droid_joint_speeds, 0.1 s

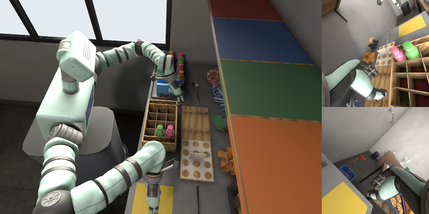R joints 151 94 -137 120 -150 136 -91, 441 -444 941, -2 -13 -99, -14 -98 13, 11, tips 13 27 105, 18 51 105, 3 52 105. L joints 98 53 -56 101 107 -81 41, 564 29 955, 0 0 -100, -60 80 0, 42, tips 13 -12 104, 18 -66 105, 3 -67 105. Torso joints 127. Base. Camera 449 -569 1645, 5 63 -77, 100 -6 1

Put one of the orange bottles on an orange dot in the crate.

[0.00, 0.00, 0.00, 0.00, 0.00, 0.00, 0.00, 0.87, 0.000, 0.000, 0.000, 0.000, 0.000, 0.000, 0.000, 0.000, 0.000, -0.30, 0.47, 0.23, -0.08, 0.32, 0.01, -0.64, 0.48, 0.000, 0.000, 0.000, 0.000, 0.000, 0.000, 0.000, 0.000, 0.000, 0.000, 0.000, 0.000, 0.00]
